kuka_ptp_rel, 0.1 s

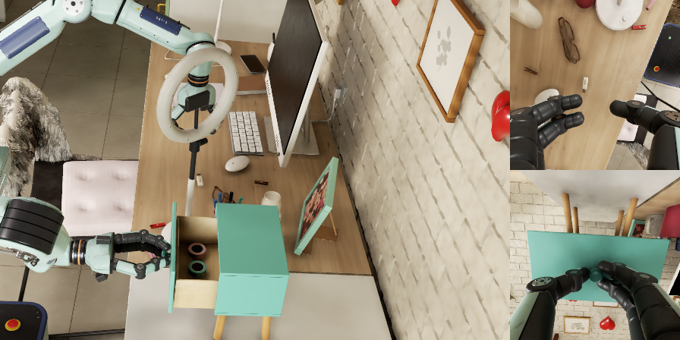R joints 27 58 21 141 30 -126 -87, 632 -201 923, 100 0 0, 0 100 0, 11, tips 0 -19 176, 15 14 178, -15 14 178. L joints 6 44 5 68 -48 82 2, 707 320 936, 0 0 -100, -95 -33 0, 40, tips 0 34 160, 15 -28 160, -15 -28 160. Torso joints 455. Camera 622 -1432 2082, 13 80 -58, 99 -7 13

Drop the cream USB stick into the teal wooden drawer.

R: PTP_REL {A1 0.03, A2 -0.07, A3 0.01, A4 0.06, A5 -0.01, A6 0.00, A7 0.02}
R: GRIP(0.0)
L: PTP_REL {A1 0.73, A2 1.90, A3 0.61, A4 -0.81, A5 -0.46, A6 -1.31, A7 -1.69}
L: GRIP(35.7)
L: SET_thumb({thumb_x 0.0, thumb_y 3.1, thumb_z 3.0})
